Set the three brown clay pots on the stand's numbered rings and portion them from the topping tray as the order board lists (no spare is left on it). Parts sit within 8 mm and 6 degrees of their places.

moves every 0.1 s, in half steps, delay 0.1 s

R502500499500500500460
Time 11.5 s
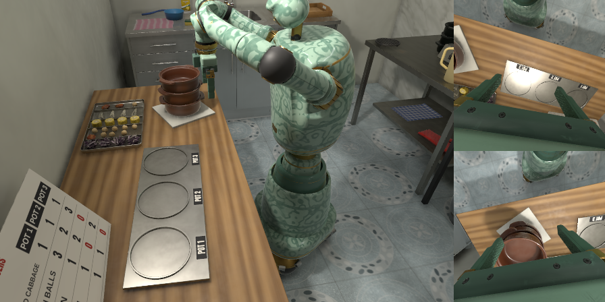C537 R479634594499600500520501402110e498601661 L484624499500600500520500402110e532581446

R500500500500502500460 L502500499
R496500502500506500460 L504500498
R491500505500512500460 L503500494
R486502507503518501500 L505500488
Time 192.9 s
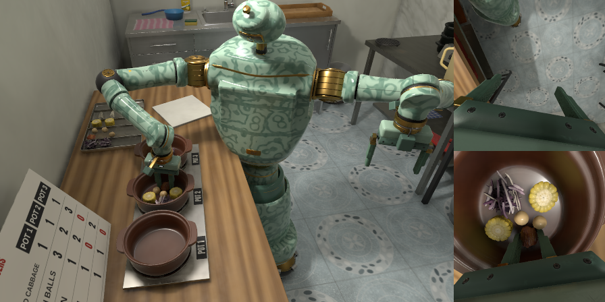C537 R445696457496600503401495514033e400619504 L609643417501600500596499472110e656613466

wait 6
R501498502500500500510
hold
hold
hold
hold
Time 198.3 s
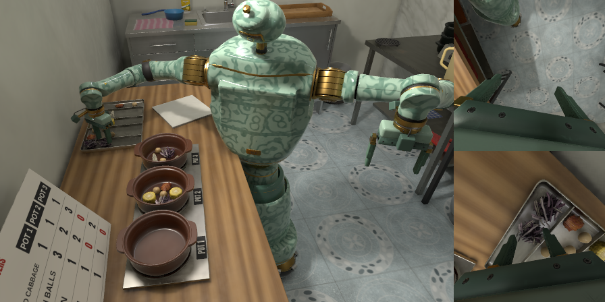C537 R369696530501600501415500553054e414642586 L609643417501600500596499472110e656613466

R498510501
R498510501
R501510502
R503510501498500501500
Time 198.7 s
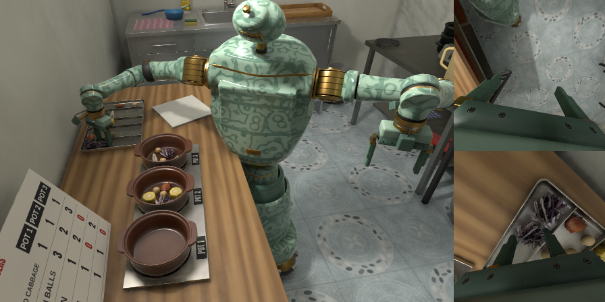C537 R369698530501600501415500553054e414642586 L609643417501600500596499472110e656613466

R502510499
R500508500
hold
hold
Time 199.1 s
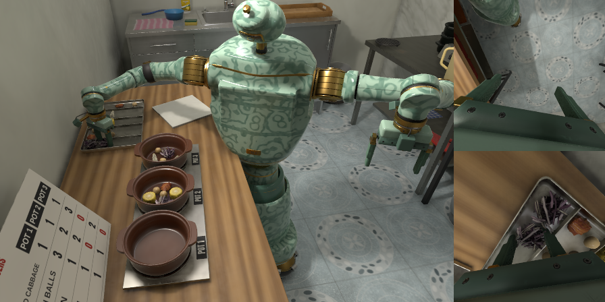C537 R369701530501600500415501553054e415643586 L609643417501600500596499472110e656613466

hold
R500498500500500500497
R500498500500500500496
R500500500500500500497
hold
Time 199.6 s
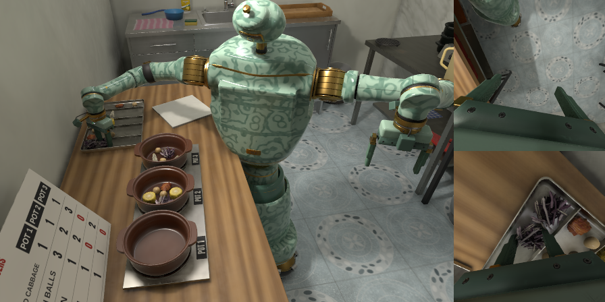C537 R369701530501600500415501553048e415643586 L609643417501600500596499472110e656613466

R500500500500500500497
hold
R500498500500500500497
hold
hold
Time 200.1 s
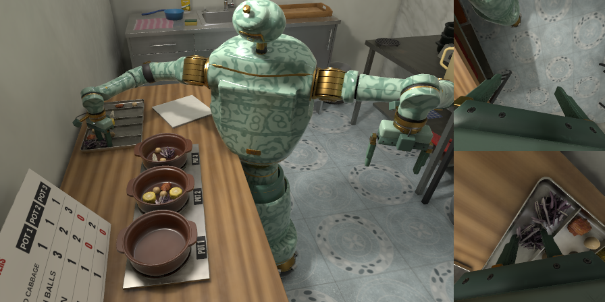C537 R369701530501600501415501553045e414643586 L609643417501600500596499472110e656613466

hold
R501492502
R500480500
R500464500
R500450500e496484502
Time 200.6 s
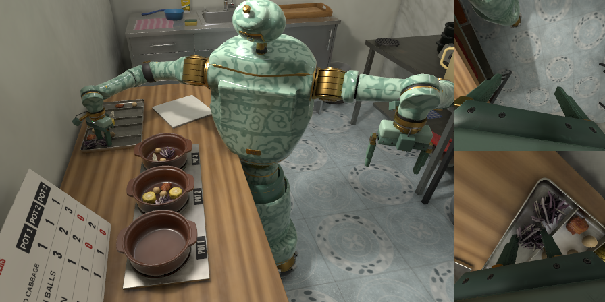C537 R369699530501600500415500553045e414642586 L609643417501600500596499472110e656613466

R503432496e494480501
R510420488e489472497
R522426464500504500500e481472485
R532438440500506500500e471476470
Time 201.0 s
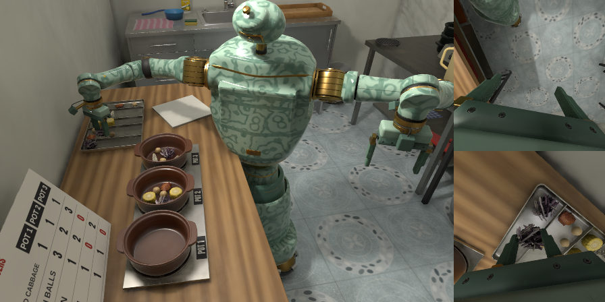C537 R370684529501600500415500553045e413638586 L609643417501600500596499472110e656613466

R539460423499506498500e466486457
R542476412499506498500e464492449
R544490411499508498500e464492444
R545498413499508498500e467490445
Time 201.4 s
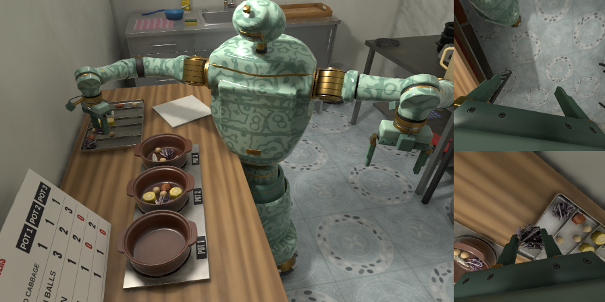C537 R379674510501600500419501558045e404633574 L609643417501600500596499472110e656613466

R545498413497508499500e468484440
R545496413497508499500e471476436
R547496414497508499500
R547498414497508499500
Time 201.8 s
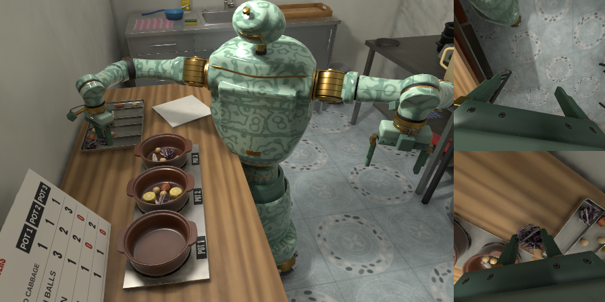C537 R389674490501600499422501563045e397628560 L609642417501600500596499472110e656613466

R549500413497506499500
R549500413497506499500
R547500414497508499500
R545500413497508499500
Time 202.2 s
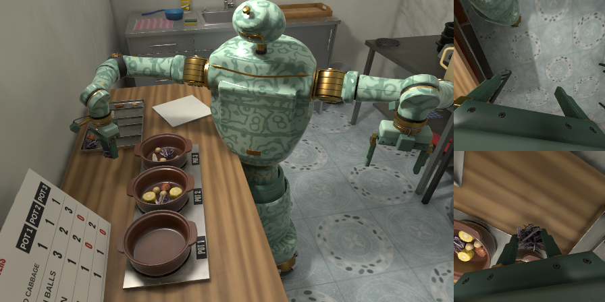C537 R398674474501600499425502567045e394620546 L609643417501600500596499472110e656613466

R542500412496508500500e504462410
R543502410496508500500e511466409
R543502410497508499500
R544502411497508499500
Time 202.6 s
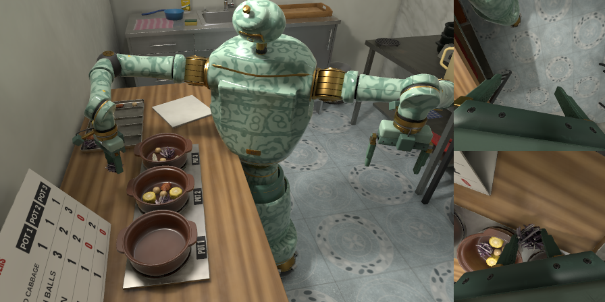C537 R408674454501600498430502571045e394611526 L609642417501600500596499472110e656613466

R546502410496508500500
R546500408496506500500
R546498408497506499500
R545498409497508499500
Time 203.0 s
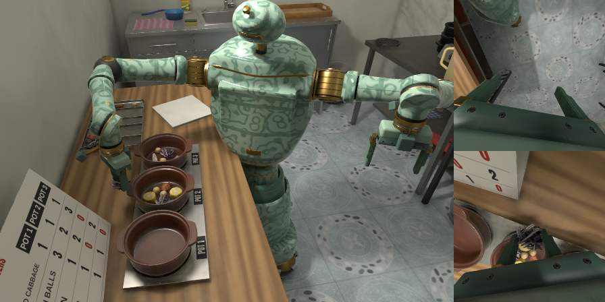C537 R419674431500600497434503575045e403609500 L609642417501600500596499472110e656613466

R546498410496508500500
R548498411496508500500
R548500411497508499500
R547502410498508501500
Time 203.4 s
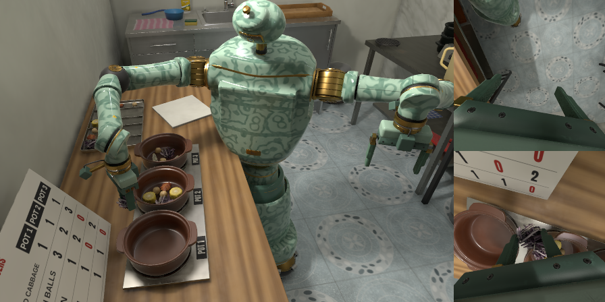C537 R428674414501600496439504579045e412609486 L609643417501600500596499472110e656613466

R546508410496508502500
R542520417496506500500
R528542438496504500500
R515562460496504502500
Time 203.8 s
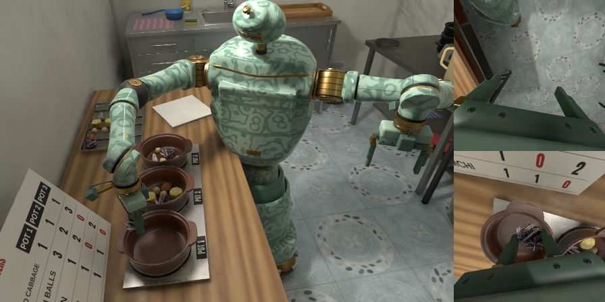C537 R439678393501600495443504582045e435617467 L609643416501600500596499472110e656613466

R504562482
R499552494
R496540500
R497530499
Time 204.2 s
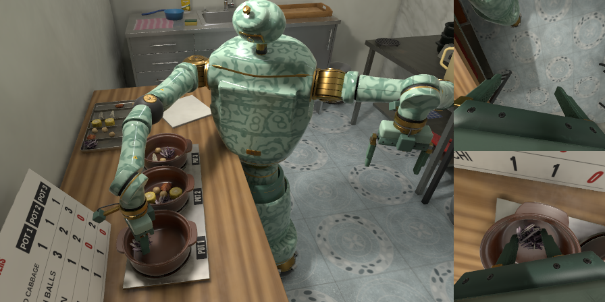C537 R440690389500600494445505583045e440625464 L609643417501600500596499472110e656613466

R497522499
R500516500
R500508500
R500502500
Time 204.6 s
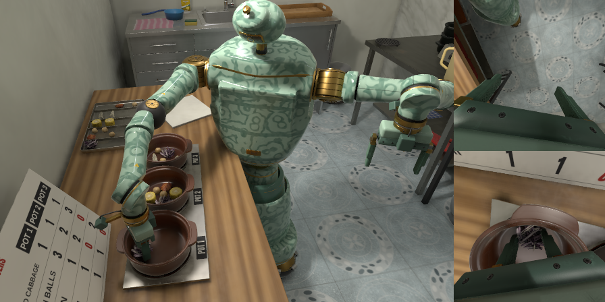C537 R440695389500600494445505583045e441627464 L609643417501600500596499472110e656613466

hold
hold
R499498503500500500509
hold
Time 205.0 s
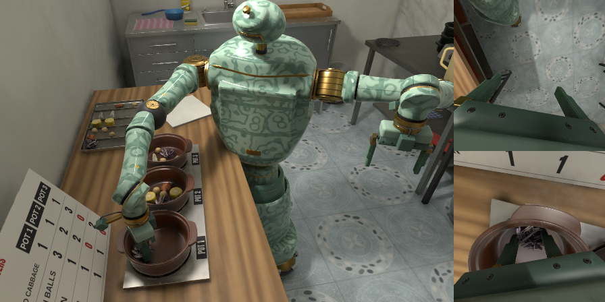C537 R440695389500600494445505583054e441627464 L609643417501600500596500472110e656613466

hold
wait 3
R500492500
R500480500
R501462502
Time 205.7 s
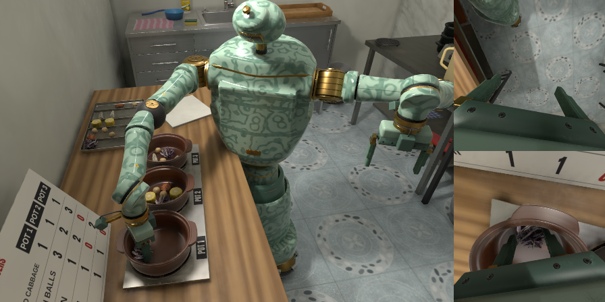C537 R440693389500600494445505583054e441626464 L609643416501600500596500472110e656613466

R502448504
R499430507500498500500
R492420520502496499497
R478436548502490499508
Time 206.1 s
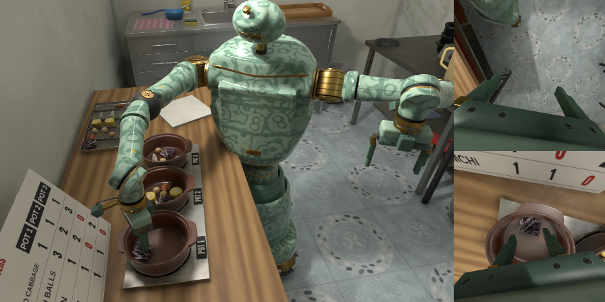C537 R440679391500600494443505582052e436617466 L609643416500600500596500472110e656613466

R463464576502484499497
R456486593502482499500
R456496598502480499500
R458500597502480499497
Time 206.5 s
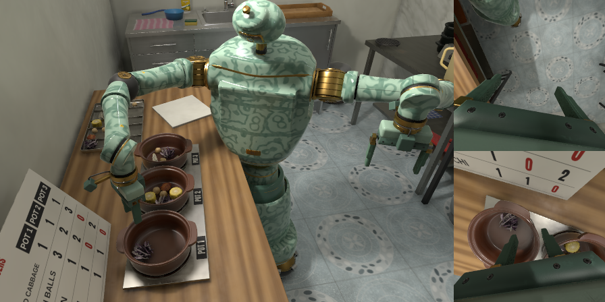C537 R432674407500600494434505575049e420611478 L609643417500600500596500472110e656613466

R460500596504480498500
R462500595504480498497
R461502593503480501500
R461502593503480501497e459494585
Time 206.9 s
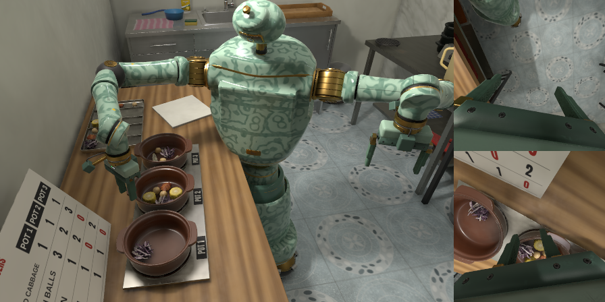C537 R423674430501600495422504563043e402609502 L609643417500600500596500472110e656613466

R459502594504480498500
R457500595504480498497
R457500595503480501500
R457500595503480501500
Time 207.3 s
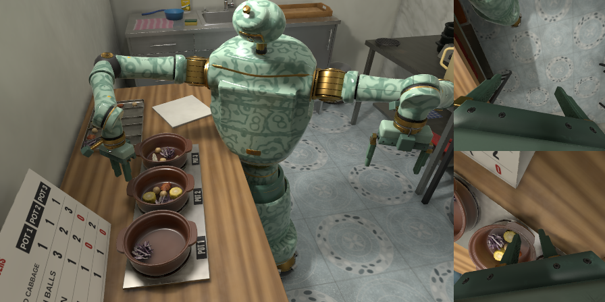C537 R413674451502600496414504551037e395610523 L609643417500600500596500472110e656613466

R458500592503480501500
R456502593503480501500
R456502593504482500500
R457502595504482500500
